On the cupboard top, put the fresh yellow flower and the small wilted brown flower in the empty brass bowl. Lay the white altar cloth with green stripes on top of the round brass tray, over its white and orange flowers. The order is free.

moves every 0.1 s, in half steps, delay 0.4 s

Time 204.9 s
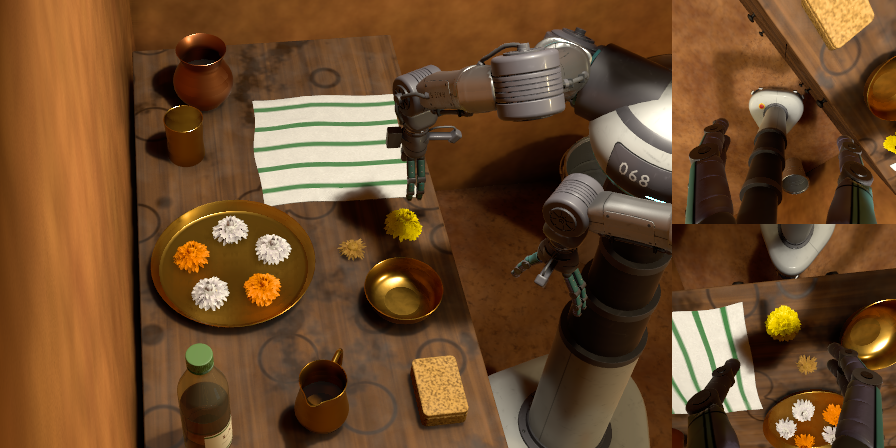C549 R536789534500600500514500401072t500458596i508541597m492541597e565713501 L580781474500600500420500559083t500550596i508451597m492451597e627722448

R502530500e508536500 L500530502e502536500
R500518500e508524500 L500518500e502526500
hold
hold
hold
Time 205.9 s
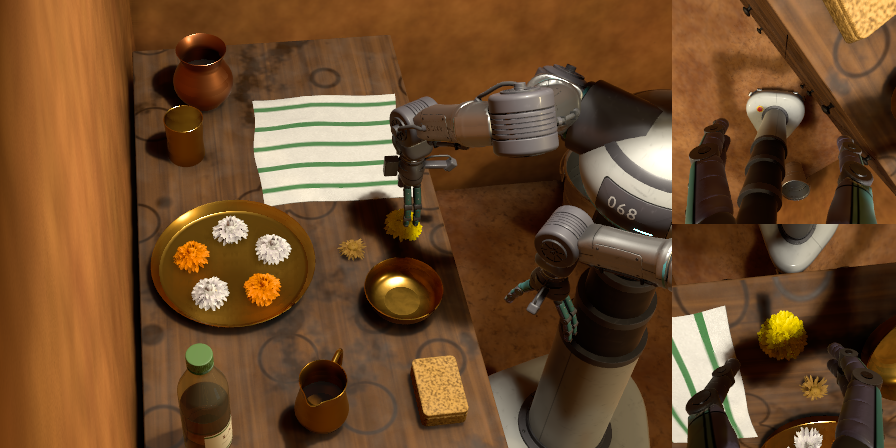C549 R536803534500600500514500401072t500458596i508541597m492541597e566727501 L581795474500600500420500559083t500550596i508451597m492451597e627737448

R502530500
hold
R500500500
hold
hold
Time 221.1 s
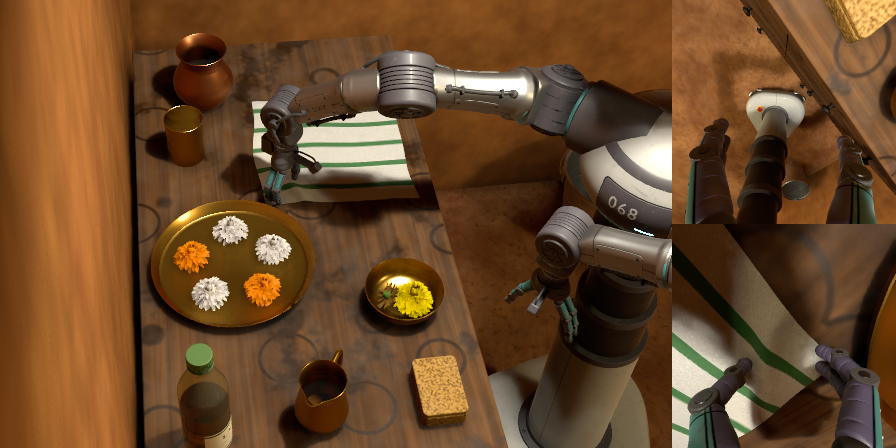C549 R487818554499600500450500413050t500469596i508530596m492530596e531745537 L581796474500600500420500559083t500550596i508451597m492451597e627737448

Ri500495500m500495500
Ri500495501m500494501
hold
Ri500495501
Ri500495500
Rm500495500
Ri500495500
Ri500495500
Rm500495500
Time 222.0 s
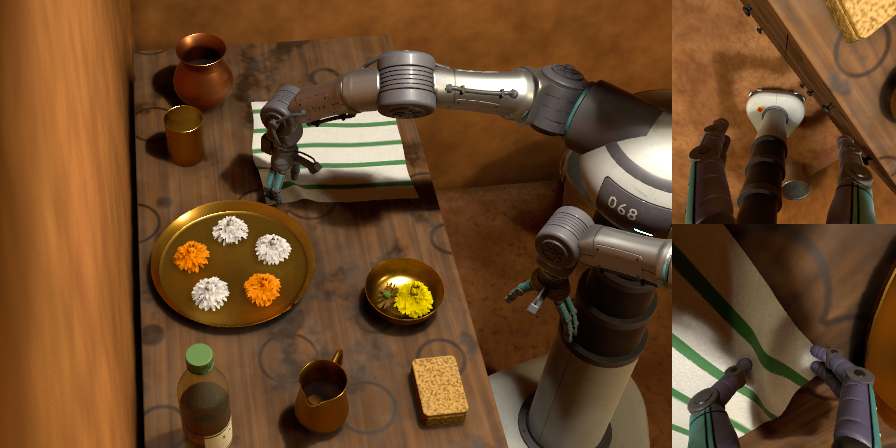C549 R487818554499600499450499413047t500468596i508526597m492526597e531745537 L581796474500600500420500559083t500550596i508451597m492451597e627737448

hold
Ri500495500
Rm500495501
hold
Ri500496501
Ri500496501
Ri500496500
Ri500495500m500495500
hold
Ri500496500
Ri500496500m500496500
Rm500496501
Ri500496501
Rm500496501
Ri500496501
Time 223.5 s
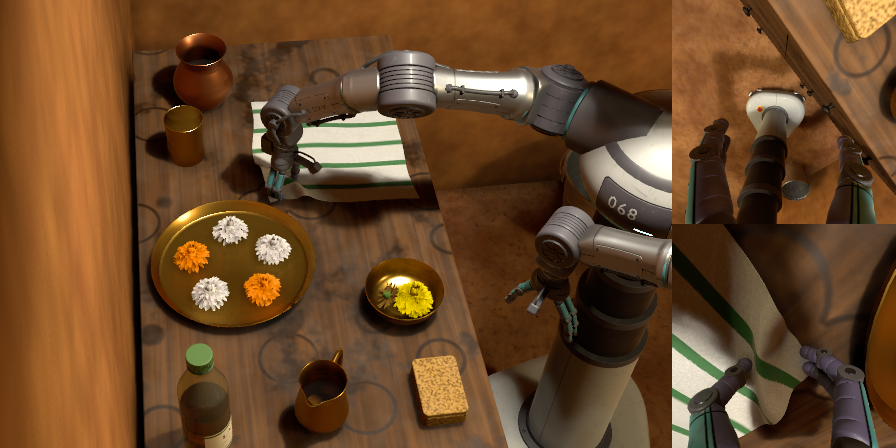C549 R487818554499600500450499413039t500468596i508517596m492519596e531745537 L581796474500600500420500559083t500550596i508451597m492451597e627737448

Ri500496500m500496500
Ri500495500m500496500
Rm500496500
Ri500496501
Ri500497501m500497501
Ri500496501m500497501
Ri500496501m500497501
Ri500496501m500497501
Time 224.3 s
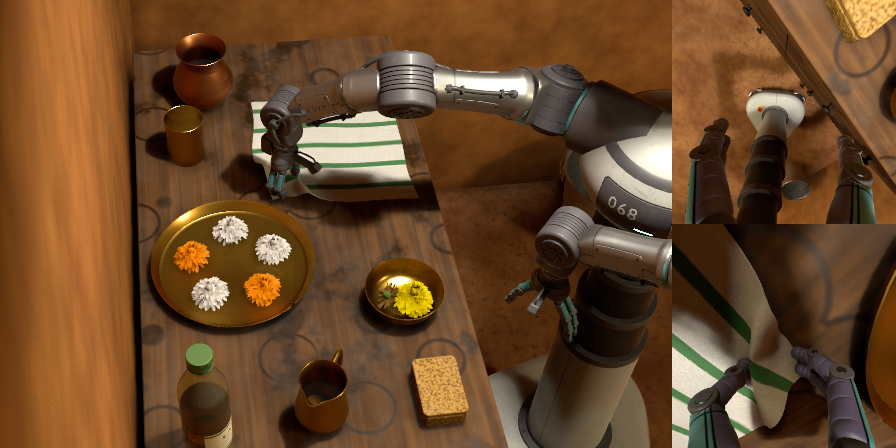C549 R487818554499600500450499413032t500468596i508510596m492512596e531745537 L581796474500600500420500559083t500550596i508451597m492451597e627737448

Ri500496501m500497501
Ri500496501m500497501
Ri500496501m500497501
Ri500496501m500497501
Ri500496501m500497501
Rm500497501
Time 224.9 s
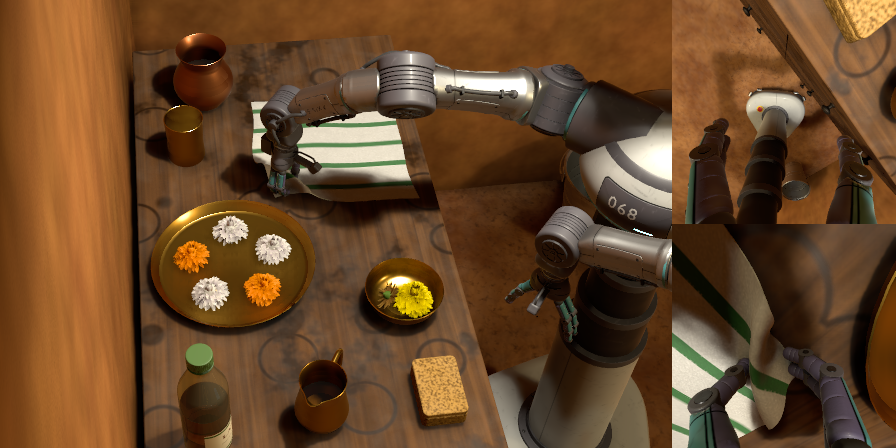C549 R487818554499600500450500413026t500468596i508504596m492507596e531745537 L581796474500600500420500559083t500550596i508451597m492451597e627737448

Rm500497501
Rm500497501
Rt500505500i500499500m500501500
Rt500513499i500494497m500496498
Rt500520497i500490494m500492495
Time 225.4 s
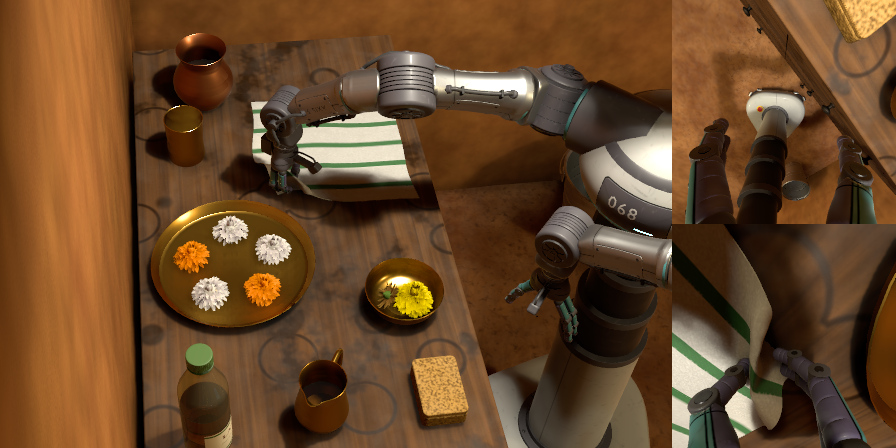C549 R487818554500600500450500413019t500468596i508496596m492500596e531745537 L581796474500600500420500559083t500550596i508451597m492451597e627737448

Rt500521496i500491493m500491494
Rt500518496i500494495m500492495
Ri500496497m500493497
Rt500512497m500494498
R498498498
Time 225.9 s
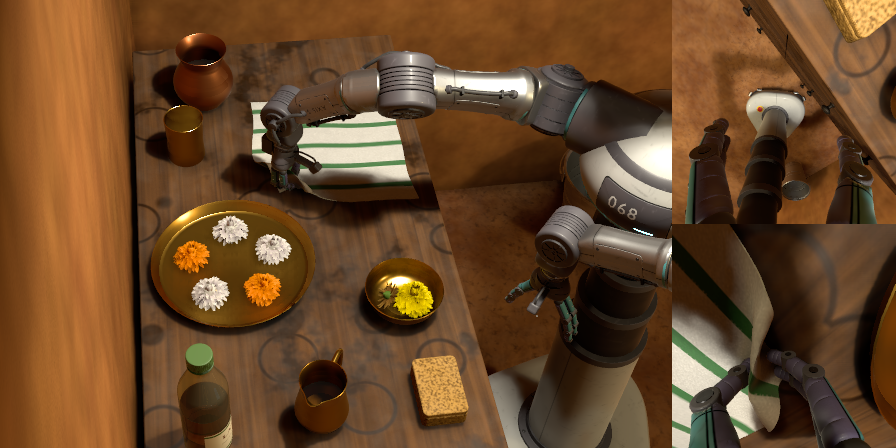C549 R488818555500600501450501413006t500475595i508491593m492495594e531745537 L581795474500600500420500559083t500550596i508451597m492451597e627737448

R498478498t500513496
R496454496t500513496
R492440488
R486440480
R483446478
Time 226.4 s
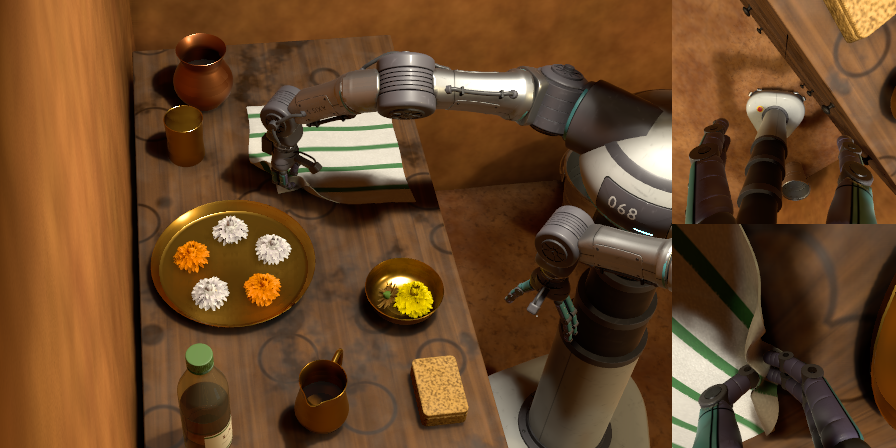C549 R488818554500600501450501413000t500482594i508490592m492490592e531745537 L581796474500600500420500559083t500550596i508451597m492451597e627737448

R486458482
R492478490
hold
hold
hold
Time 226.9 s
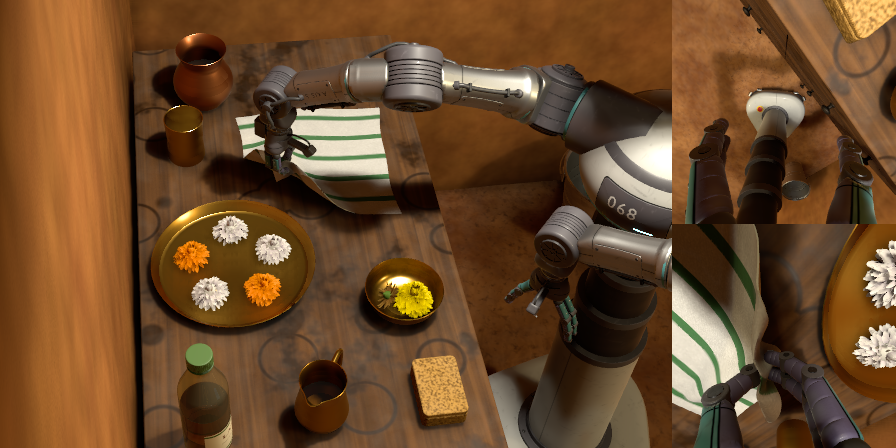C549 R485804551500600500450500413000t500483595i508490593m492490592e533739534 L581796474500600500420500559083t500550596i508451597m492451597e627737448

hold
R491490474
R479482446
R474482429500500502500
R474484427498500506500
R474488425498500512500
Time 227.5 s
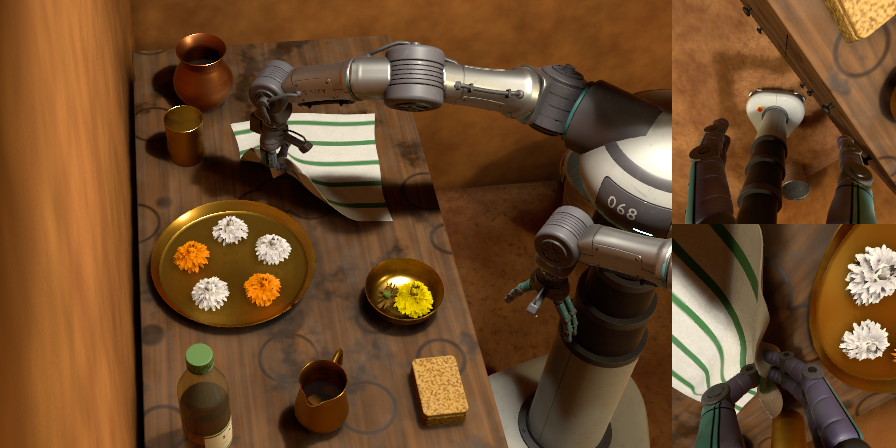C549 R484802549500600500450500413000t500483595i508490593m492490592e533739534 L581796474500600500420500559083t500550596i508451597m492451597e627737448

R472494425496500516500t500513495
R472498425494500520500
R474500425494500522500
R474500425491500526500
R474502425487498530500
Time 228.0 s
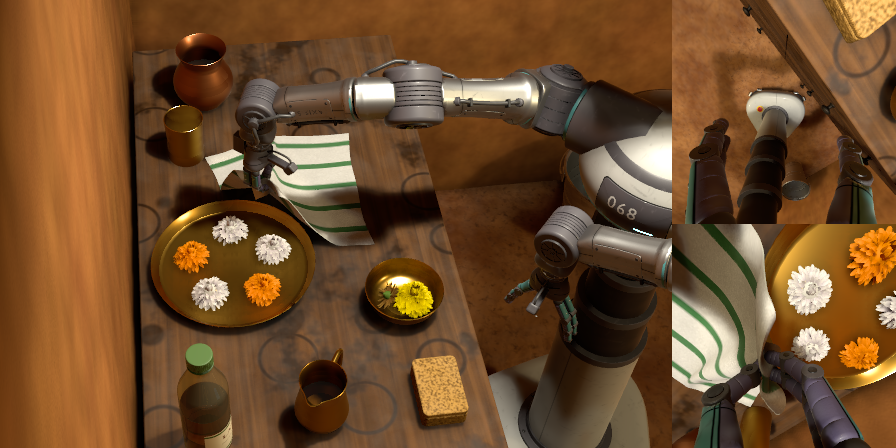C549 R477798532495600500450497413000t500483595i508490593m492490592e533744528 L581796474500600500420500559083t500550596i508451597m492451597e627737448

R474506427485498534500
R474508429483500534500
R476512433483500534500e506510480
R477516437481498534500
R479520442481498532500
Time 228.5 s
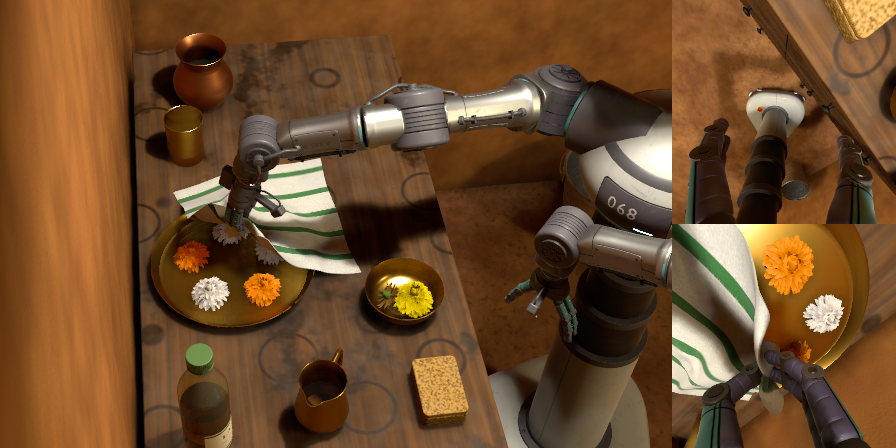C549 R469798512474596492453480414000t500483595i508491593m492490592e535748522 L581796474500600500420500559083t500550596i508451597m492451597e627737448

R481522450481498530500
R485520460483498528500
R489516470488500522500
R494510482494500512500
R498502494
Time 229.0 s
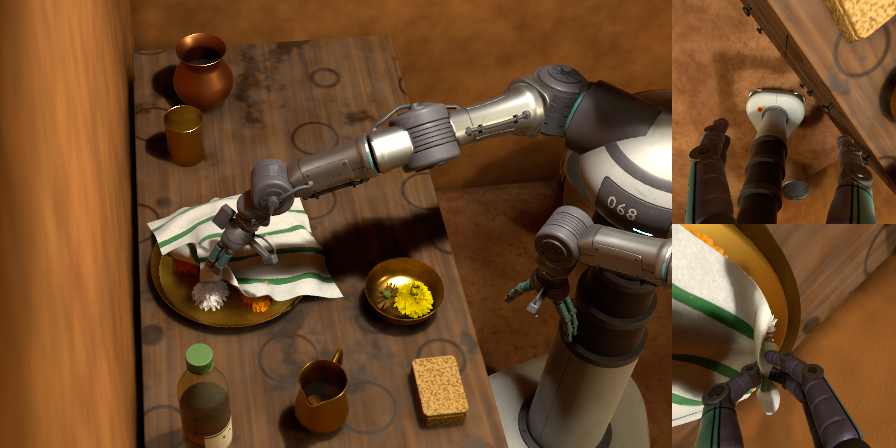C549 R463801495449583479462456418000t500483595i508491593m492490592e537752516 L581796474500600500420500559083t500550596i508451597m492451597e627737448

hold
hold
hold
hold
hold
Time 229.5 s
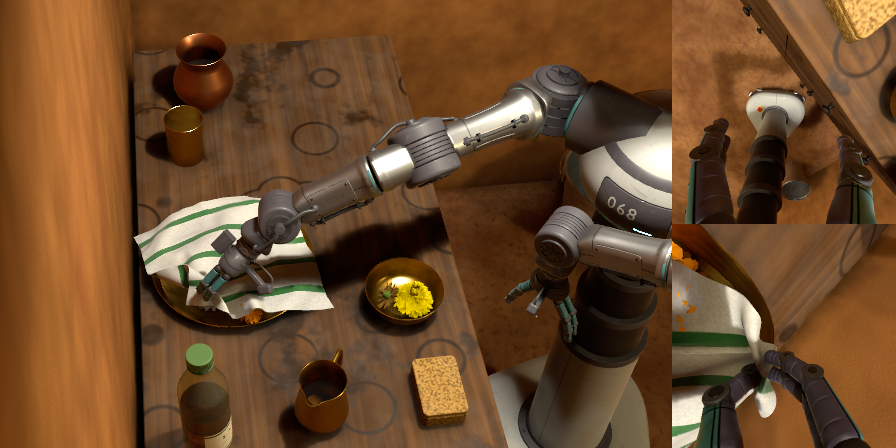C549 R459805487435570470473442424000t500483595i508491593m492490592e538757515 L581796474500600500420500559083t500550596i508451597m492451597e627737448

Rt500507498i500504501m500505502
Rt500497500i500523504m500523505
Rt500489501i500533504m500533505
Rt500487502i500529503m500529503
Ri500521500m500522500
Rt500496500
Rm500506499
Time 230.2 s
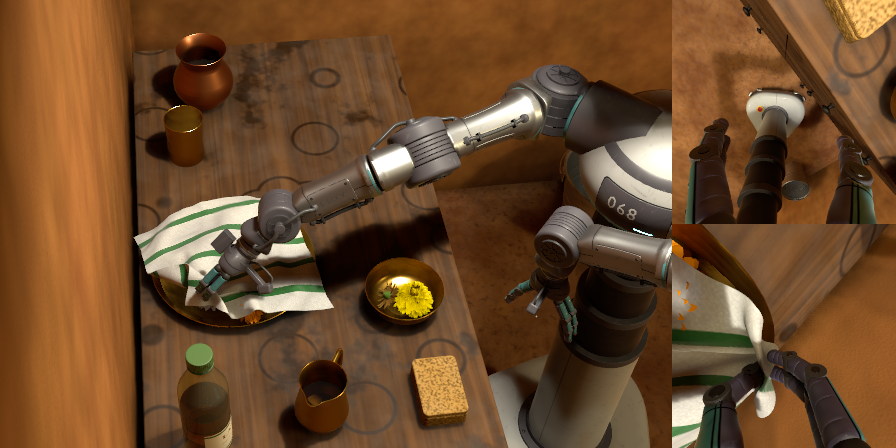C549 R459805487435570470473442424000t500484594i508496594m492495594e538757515 L581796474500600500420500559083t500550596i508451597m492451597e627737448

hold
hold
R502494500
R510470504
R524444511500500498500
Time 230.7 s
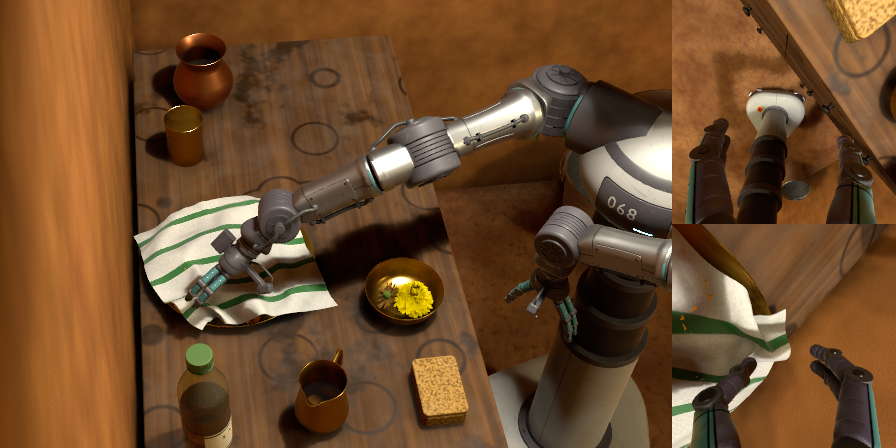C549 R459805487435570470473442424044t500472596i508527597m492527597e538757515 L581796474500600500420500559083t500550596i508451597m492451597e627737448

R542432519504500492500
R557432525508500484500
R569440532511500476500
R575450536513500470500e548426497
R573458536515500470500e546440497
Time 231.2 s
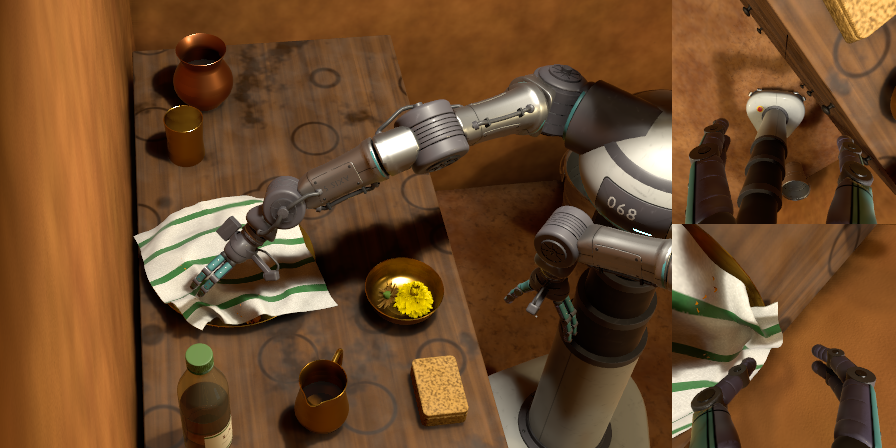C549 R463797488436571470472442424045t500472596i508528597m492528597e539748514 L581796474500600500420500559083t500550596i508451597m492451597e627737448

R567464534515500472500e542456495
R555472527511500476500e534470497
R540480519508500482500e522480499
R520488510
hold
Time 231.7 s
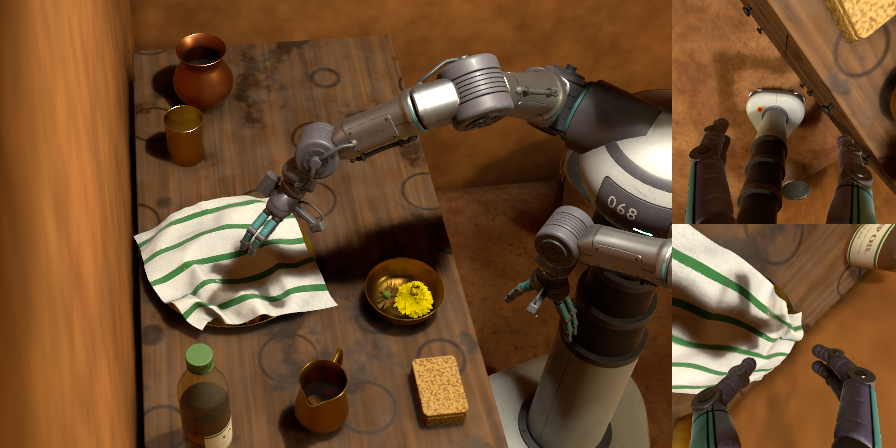C549 R481783497454586479461459418045t500472596i508528597m492528597e551726513 L581795474500600500420500559083t500550596i508451597m492451597e627737448

R502500500
hold
hold
hold
hold
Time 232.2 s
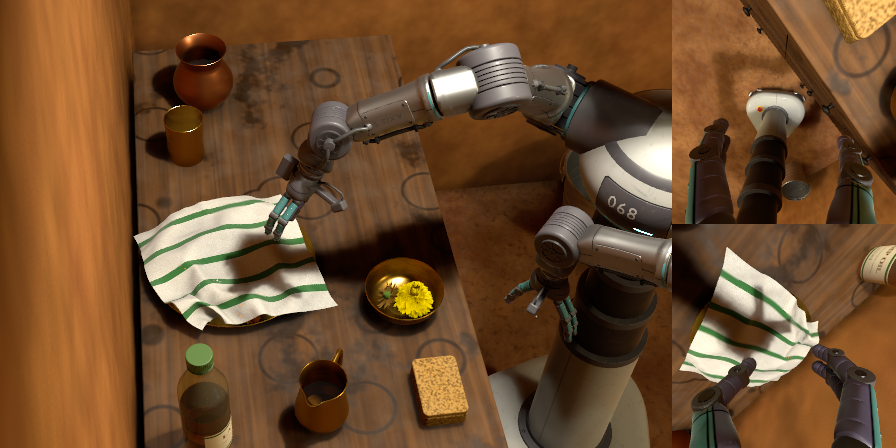C549 R489780500463591483457467416045t500472596i508528597m492528597e557721512 L581796474500600500420500559083t500550596i508451597m492451597e627737448

hold
hold
hold
hold
hold
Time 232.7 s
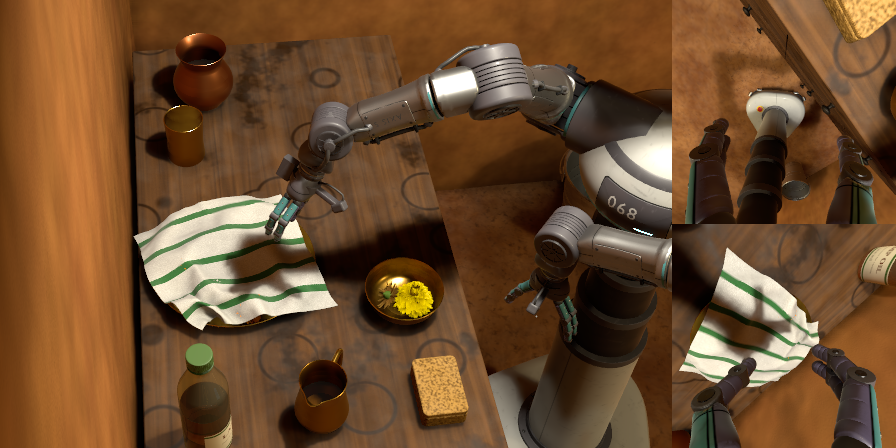C549 R489780500463591483457467416045t500472596i508528597m492528597e557721512 L581796474500600500420500559083t500550596i508451597m492451597e627737448

hold
hold
hold
hold
hold
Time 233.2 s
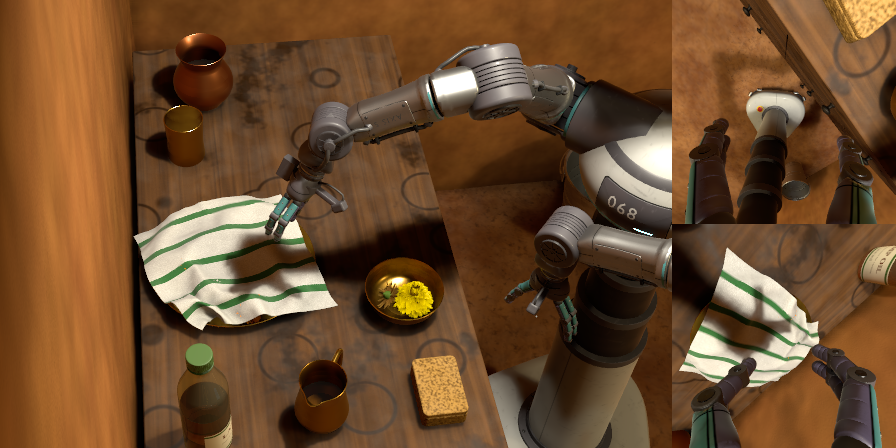C549 R489780500463591483457467416045t500472596i508528597m492528597e557721512 L581796474500600500420500559083t500550596i508451597m492451597e627737448

done
